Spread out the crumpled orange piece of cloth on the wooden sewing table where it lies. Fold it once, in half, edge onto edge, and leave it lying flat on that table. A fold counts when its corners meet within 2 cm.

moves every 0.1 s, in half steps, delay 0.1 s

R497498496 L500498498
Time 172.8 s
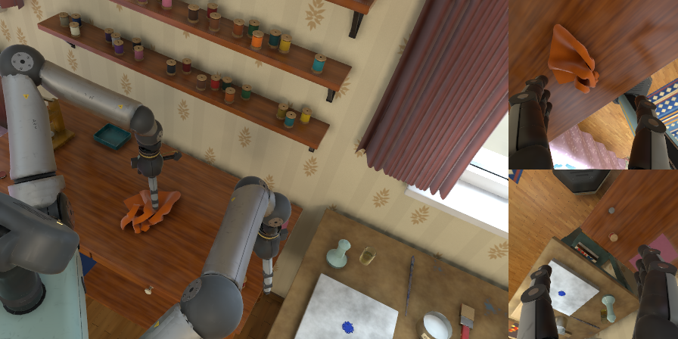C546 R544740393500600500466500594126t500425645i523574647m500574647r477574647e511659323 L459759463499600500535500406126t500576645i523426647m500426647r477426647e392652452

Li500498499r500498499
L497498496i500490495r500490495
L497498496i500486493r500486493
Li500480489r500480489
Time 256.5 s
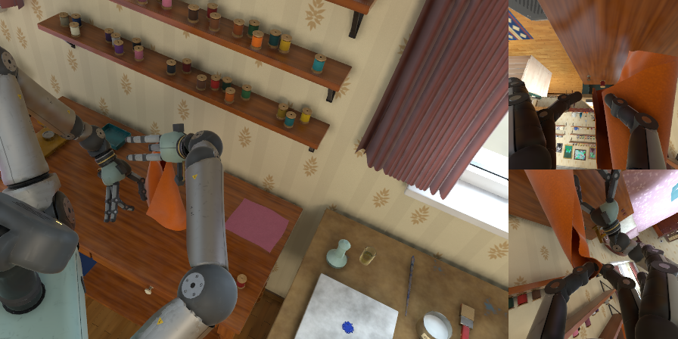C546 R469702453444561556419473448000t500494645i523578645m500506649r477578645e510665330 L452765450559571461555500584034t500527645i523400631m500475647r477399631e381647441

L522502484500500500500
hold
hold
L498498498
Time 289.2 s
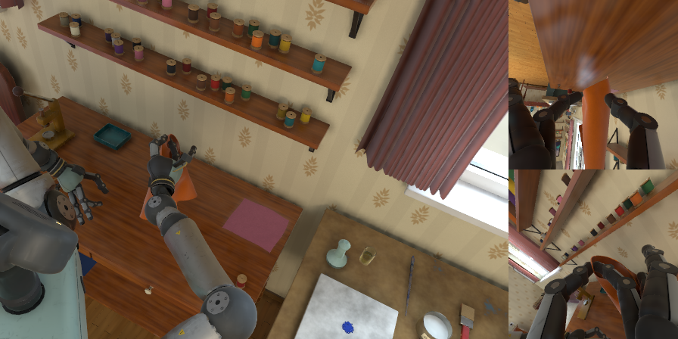C546 R474704461491496600578562509000t500494645i523578645m500506649r477578645e520678327 L419779463574567494508500600034t500527645i523397629m500475647r477398629e364657438

hold
hold
hold
hold
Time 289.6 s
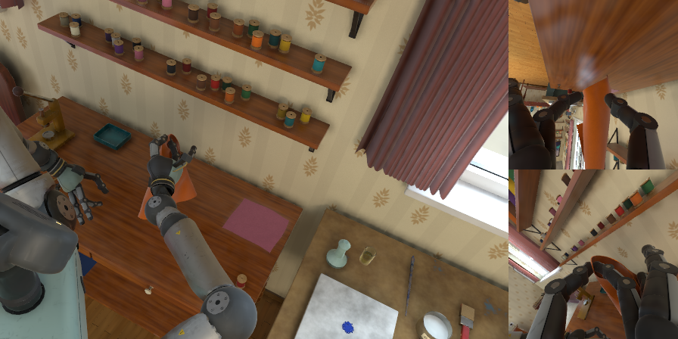C546 R474704461491496600578562509000t500494645i523578645m500506649r477578645e520678327 L419779463574567494508500600034t500527645i523397629m500475647r477398629e364657438

hold
hold
hold
hold
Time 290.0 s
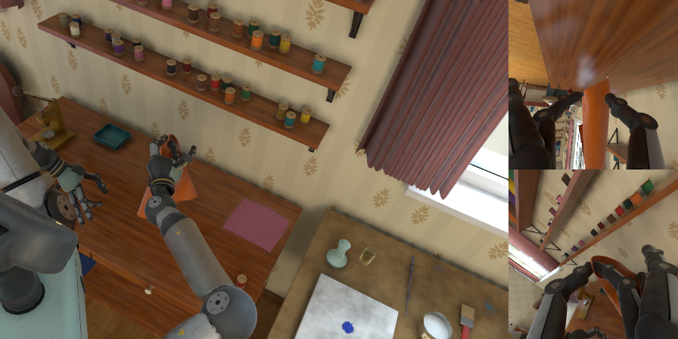C546 R474704461491496600578562509000t500494645i523578645m500506649r477578645e520678327 L419779463574567494508500600034t500527645i523397629m500475647r477398629e364657438

hold
hold
hold
hold
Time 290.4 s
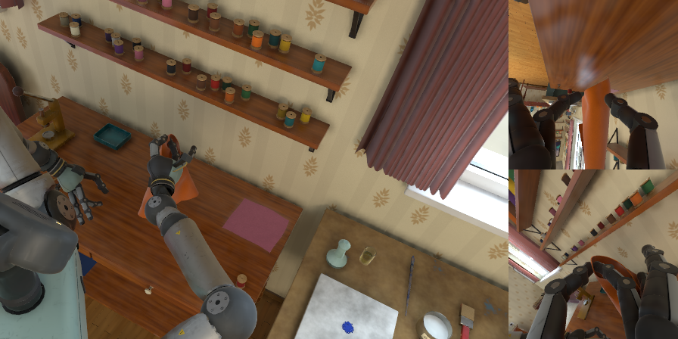C546 R474704461491496600578562509000t500494645i523578645m500506649r477578645e520678327 L419779463574567494508500600034t500527645i523397629m500475647r477398629e364657438

hold
hold
hold
hold
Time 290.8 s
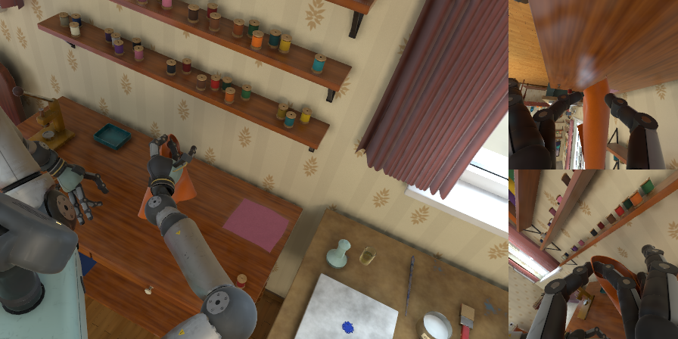C546 R474704461491496600578562509000t500494645i523578645m500506649r477578645e520678327 L419779463574567494508500600034t500527645i523397629m500475647r477398629e364657438

hold
hold
hold
hold
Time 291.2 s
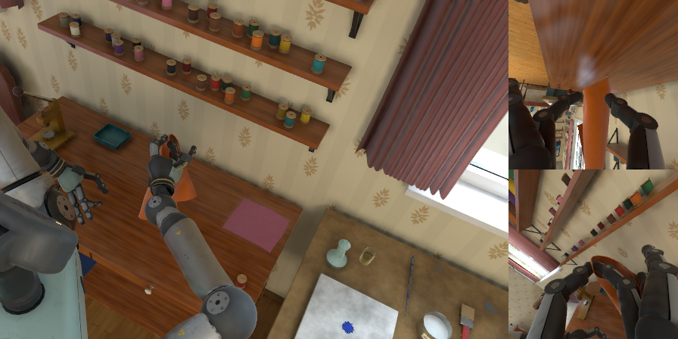C546 R474704461491496600578562509000t500494645i523578645m500506649r477578645e520678327 L419779463574567494508500600034t500527645i523397629m500475647r477398629e364657438

hold
hold
hold
hold
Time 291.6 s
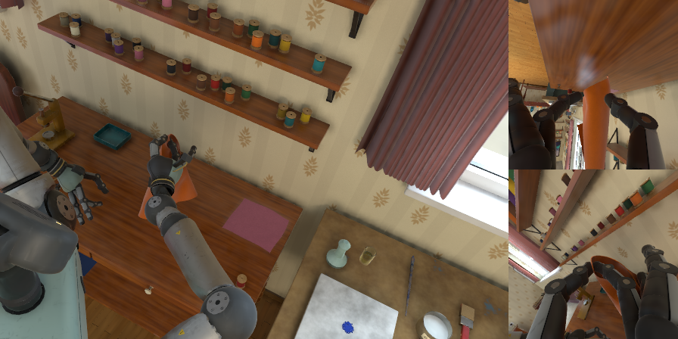C546 R474704461491496600578562509000t500494645i523578645m500506649r477578645e520678327 L419779463574567494508500600034t500527645i523397629m500475647r477398629e364657438

hold
hold
hold
hold
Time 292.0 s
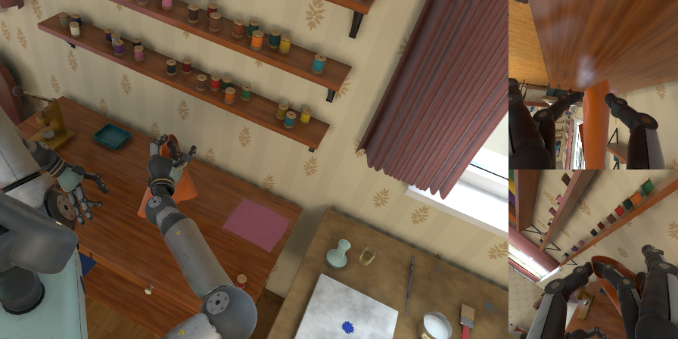C546 R474704461491496600578562509000t500494645i523578645m500506649r477578645e520678327 L419779463574567494508500600034t500527645i523397629m500475647r477398629e364657438

hold
hold
hold
hold
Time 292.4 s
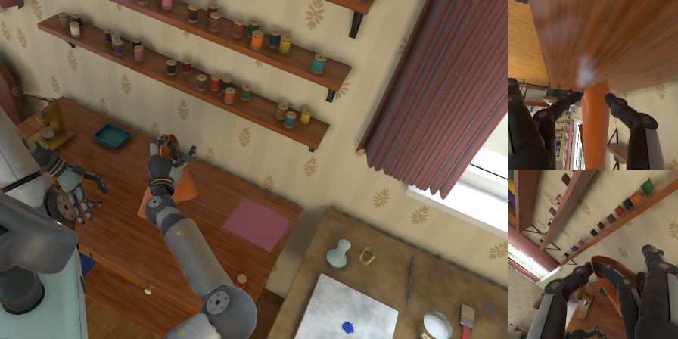C546 R474704461491496600578562509000t500494645i523578645m500506649r477578645e520678327 L419779463574567494508500600034t500527645i523397629m500475647r477398629e364657438

hold
hold
hold
hold
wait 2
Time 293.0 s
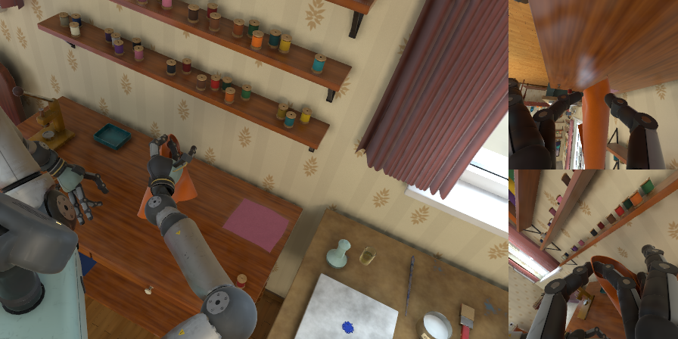C546 R474704461491496600578562509000t500494645i523578645m500506649r477578645e520678327 L419779463574567494508500600034t500527645i523397629m500475647r477398629e364657438

hold
hold
hold
hold
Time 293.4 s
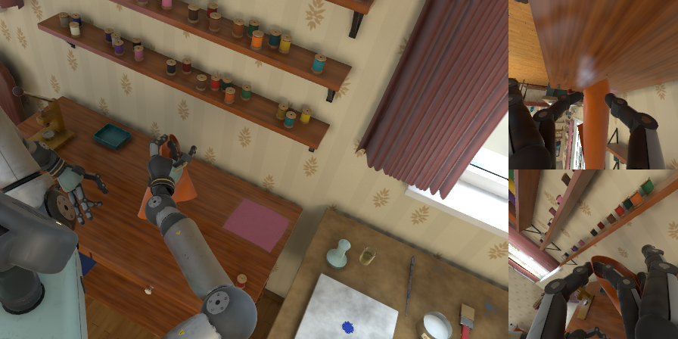C546 R474704461491496600578562509000t500494645i523578645m500506649r477578645e520678327 L419779463574567494508500600034t500527645i523397629m500475647r477398629e364657438

hold
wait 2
Re508518501
Re518542501
R499498496e522554500
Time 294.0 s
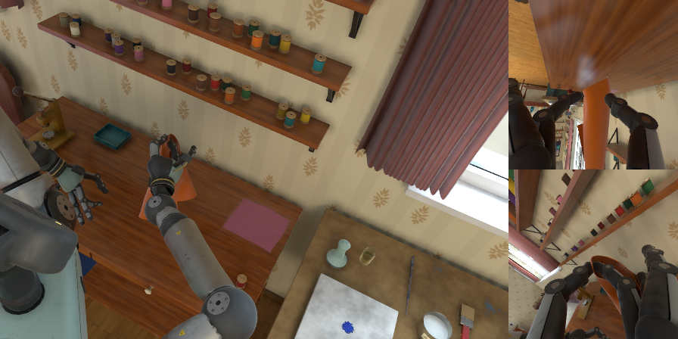C546 R474704461491496600578562509000t500494645i523578645m500506649r477578645e521679327 L419779463574567494508500600034t500527645i523397629m500475647r477398629e364657438

Re520556500
Re516556501
R500498498501504496500e507536505
R497498496504510489500
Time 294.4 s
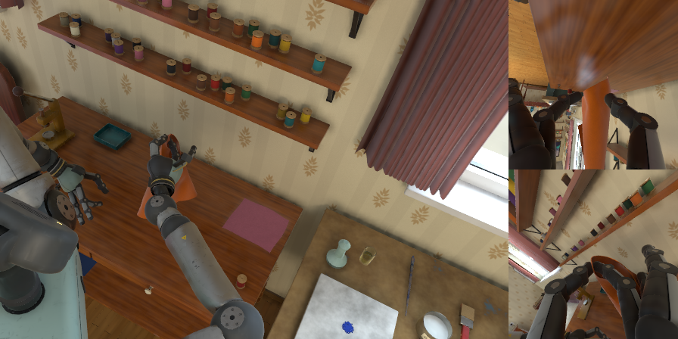C546 R474704461491497600578562509000t500494645i523578645m500506649r477578645e526691327 L419779463574567494508500600034t500527645i523397629m500475647r477398629e364657438

R493500497505518483500
R494504499505524481500
R494504499504526477500
R493502497504526477500
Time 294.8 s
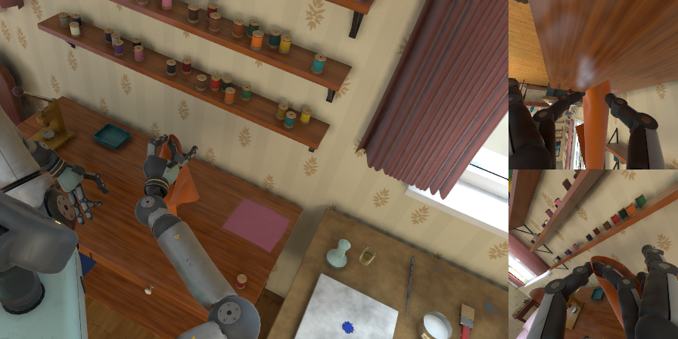C546 R474705461503494600585552501000t500494645i523578645m500506649r477578645e523690330 L419779463574567494508500600034t500527645i523397629m500475647r477398629e364657438

R493504497504528477500
R494504499502528475500
R494504499500528476500
R494502499500526478500
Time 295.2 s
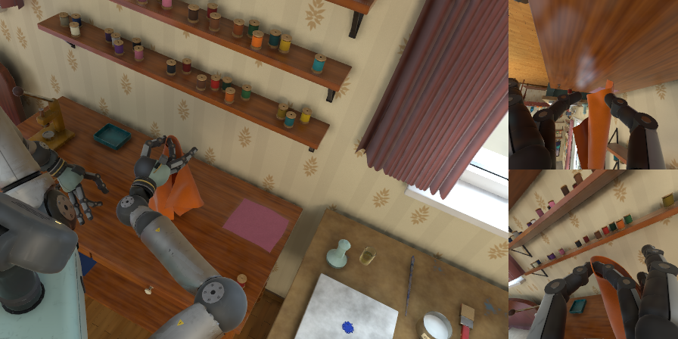C546 R473706461521490597592536483000t500494645i523578645m500506649r477578645e516686337 L419779463574567494508500600034t500527645i523397629m500475647r477398629e364657438

R496502499499522480500
R496500499500518486500e482520524
R498498498501510492500
R499500496
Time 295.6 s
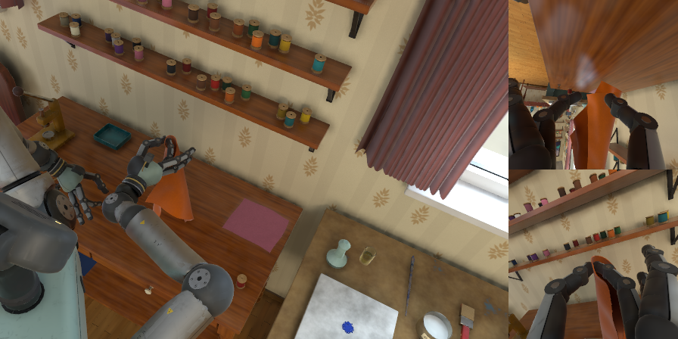C546 R473706461536486592592522468000t500494645i523578645m500506649r477578645e510688344 L419779463574567494508500600034t500527645i523397629m500475647r477398629e364657438

hold
hold
hold
hold
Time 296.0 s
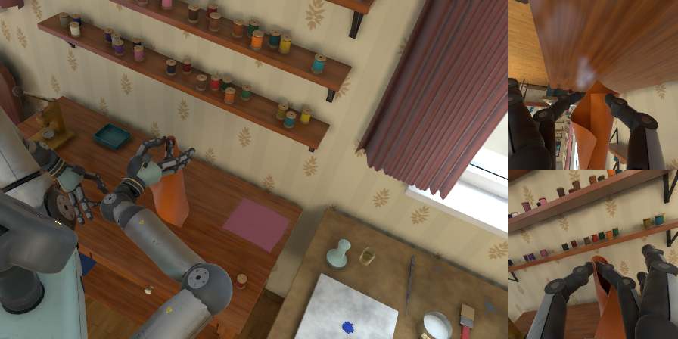C546 R473706461537486592592521467000t500494645i523578645m500506649r477578645e510688344 L419779463574567494508500600034t500527645i523397629m500475647r477398629e364657438

hold
hold
hold
hold
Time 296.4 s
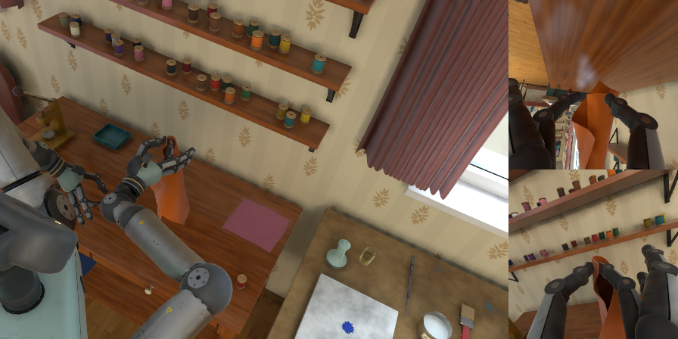C546 R473706461537486592592521467000t500494645i523578645m500506649r477578645e510688344 L419779463574567494508500600034t500527645i523397629m500475647r477398629e364657438

hold
hold
hold
hold
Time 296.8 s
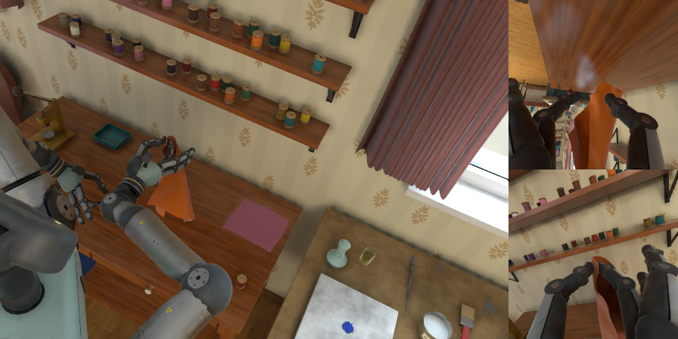C546 R473706461537486592592521467000t500494645i523578645m500506649r477578645e510688344 L419779463574567494508500600034t500527645i523397629m500475647r477398629e364657438

hold
hold
hold
hold
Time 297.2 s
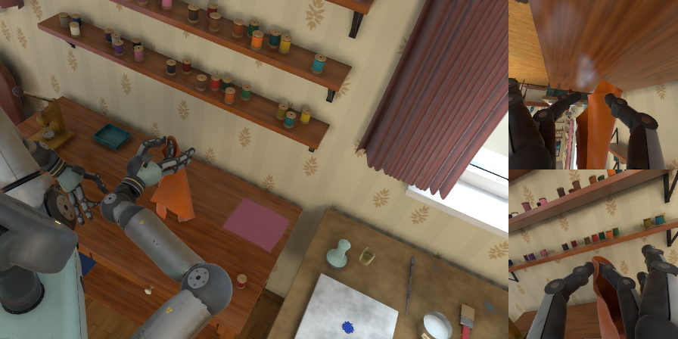C546 R473706461537486592592521467000t500494645i523578645m500506649r477578645e510688344 L419779463574567494508500600034t500527645i523397629m500475647r477398629e364657438

hold
hold
hold
hold
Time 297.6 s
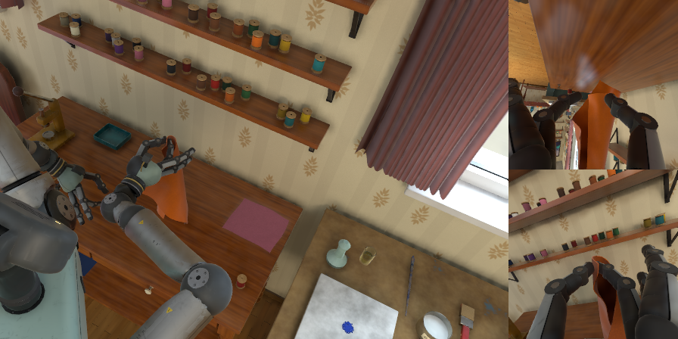C546 R473706461537486592592521467000t500494645i523578645m500506649r477578645e510688344 L419779463574567494508500600034t500527645i523397629m500475647r477398629e364657438

hold
hold
hold
hold
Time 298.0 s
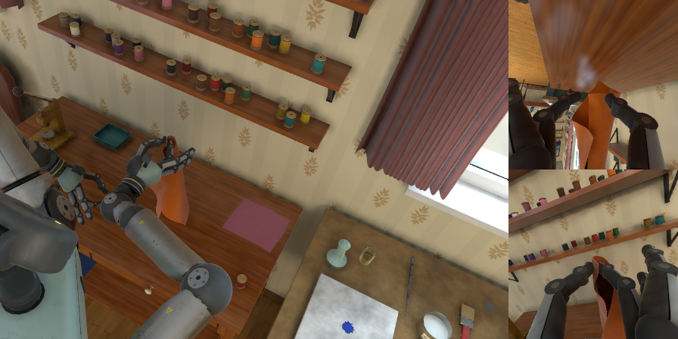C546 R473706461537486592592521467000t500494645i523578645m500506649r477578645e510688344 L419779463574567494508500600034t500527645i523397629m500475647r477398629e364657438

hold
hold
hold
hold
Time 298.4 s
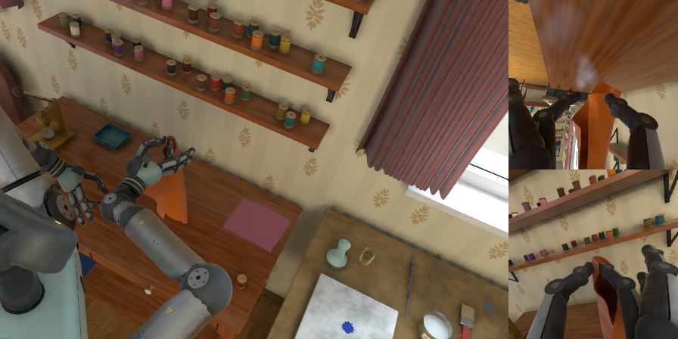C546 R473706461537486592592521467000t500494645i523578645m500506649r477578645e510688344 L419779463574567494508500600034t500527645i523397629m500475647r477398629e364657438

hold
hold
hold
hold
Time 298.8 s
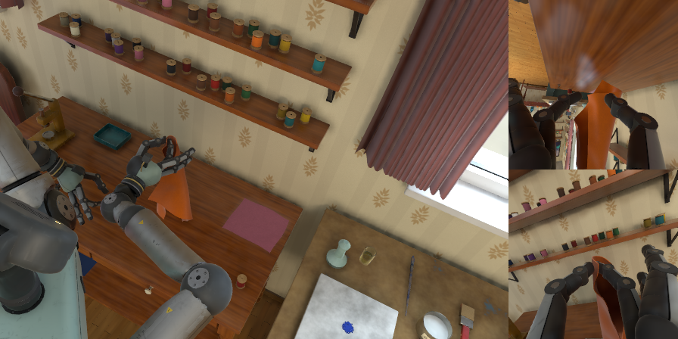C546 R473706461537486592592521467000t500494645i523578645m500506649r477578645e510688344 L419779463574567494508500600034t500527645i523397629m500475647r477398629e364657438

hold
hold
hold
hold
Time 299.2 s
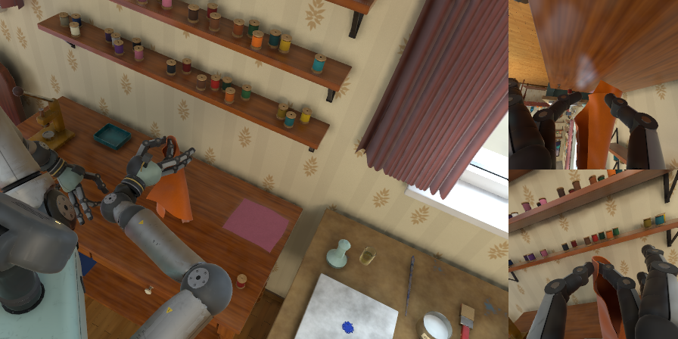C546 R473706461537486592592521467000t500494645i523578645m500506649r477578645e510688344 L419779463574567494508500600034t500527645i523397629m500475647r477398629e364657438

hold
hold
hold
hold
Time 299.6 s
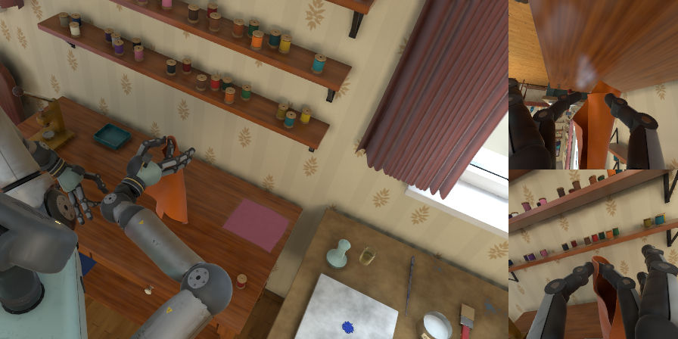C546 R473706461537486592592521467000t500494645i523578645m500506649r477578645e510688344 L419779463574567494508500600034t500527645i523397629m500475647r477398629e364657438

hold
hold
hold
hold
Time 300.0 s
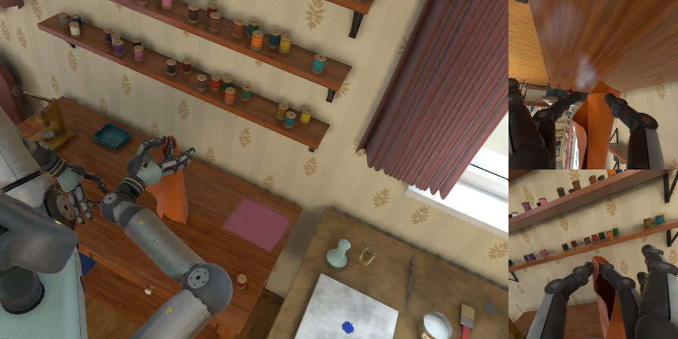C546 R473706461537486592592521467000t500494645i523578645m500506649r477578645e510688344 L419779463574567494508500600034t500527645i523397629m500475647r477398629e364657438

hold
hold
hold
hold
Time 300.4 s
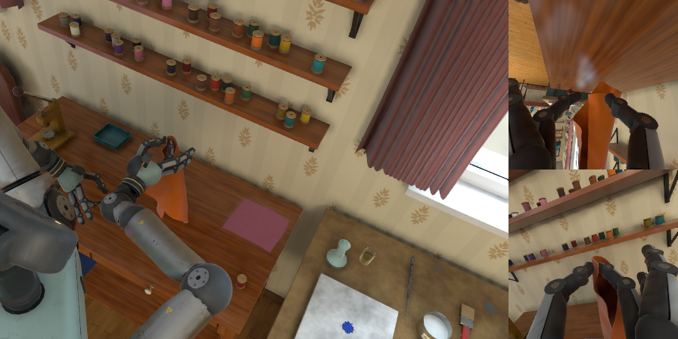C546 R473706461537486592592521467000t500494645i523578645m500506649r477578645e510688344 L419779463574567494508500600034t500527645i523397629m500475647r477398629e364657438

hold
hold
hold
hold
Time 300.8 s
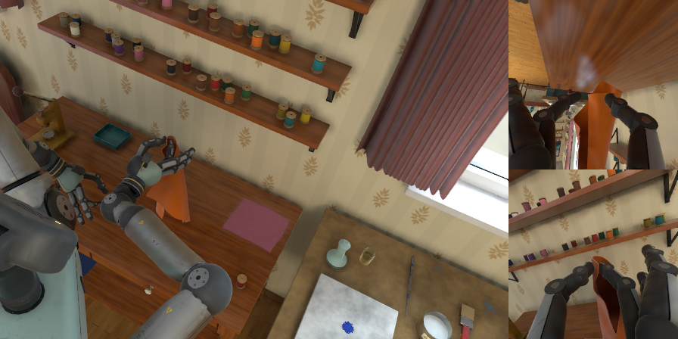C546 R473706461537486592592521467000t500494645i523578645m500506649r477578645e510688344 L419779463574567494508500600034t500527645i523397629m500475647r477398629e364657438

hold
hold
hold
hold
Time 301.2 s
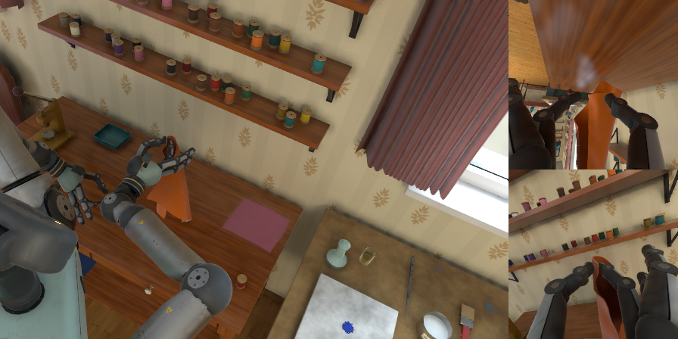C546 R473706461537486592592521467000t500494645i523578645m500506649r477578645e510688344 L419779463574567494508500600034t500527645i523397629m500475647r477398629e364657438

hold
L511488494500504500500t500501500m500499500
L525478492500510502500
L540466487502516502500
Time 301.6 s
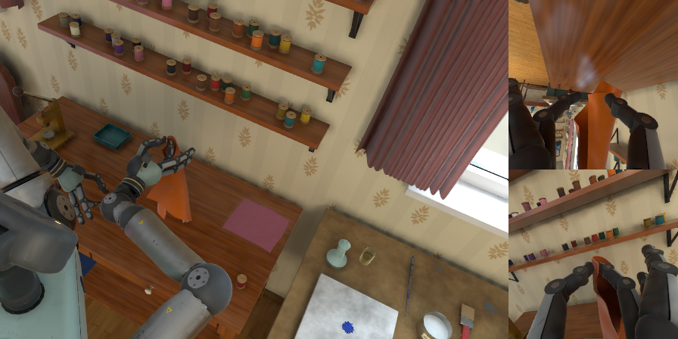C546 R473706461537486592592521467000t500494645i523578645m500506649r477578645e510688344 L420779463574567493510500600034t500527645i523397629m500475647r477398629e364656438

L552458483502520500500
L557454480500520500500
L555454480500520500500
L555452480500522500500
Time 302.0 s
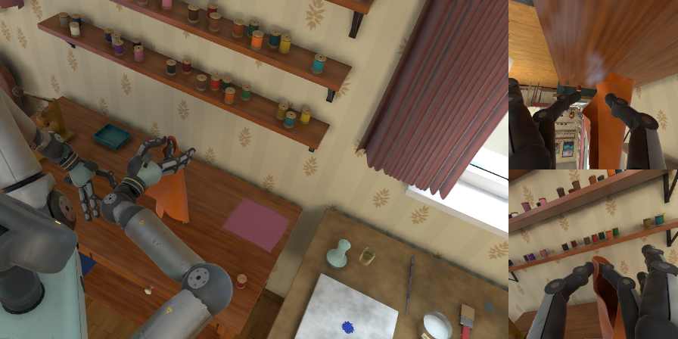C546 R473706461537486592592521467000t500494645i523578645m500506649r477578645e510688344 L431770460572567483523500597035t500527645i523397629m500474647r477398629e370650436

L558452482500522498500
L558454482500522498500e496496490
L554456482500520500500e469510485
L542462485500516500500e468516489
